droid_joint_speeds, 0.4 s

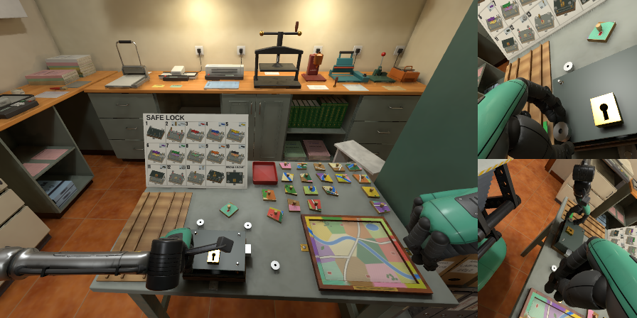R joints 5 59 18 129 107 -102 -49, 296 -260 1081, 0 0 -100, -3 100 0, 0, tips 15 59 118, 22 44 122, 5 40 120, -10 42 57, -21 42 51. L joints 58 59 -92 134 18 -89 104, 357 171 876, 0 0 -100, -93 -37 0, 34, tips 15 -22 125, 24 -71 125, 7 -71 125, -10 -41 65, -22 -40 58. Torso joints 324. Base. Head 6 34. Camera 111 9 1396, 80 9 -60, 11 -99 -1

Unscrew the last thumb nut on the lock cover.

[0.00, 0.00, -0.01, -0.01, 0.00, 0.00, -0.01, 1.00, 0.000, 0.000, 0.000, 0.000, 0.000, 0.000, 0.000, 0.000, 0.000, 0.000, 0.000, 0.000, 0.000, 0.000, 0.000, 0.26, 0.57, -0.21, -0.03, 0.32, 1.58, -1.72, 0.64, 0.000, 0.000, 0.000, 0.000, 0.000, 0.000, 0.000, 0.000, 0.000, 0.000, 0.003, 0.003, 0.001, 0.001, 0.002, 0.001, 0.000, 0.000, 0.000, 0.00, 0.00]
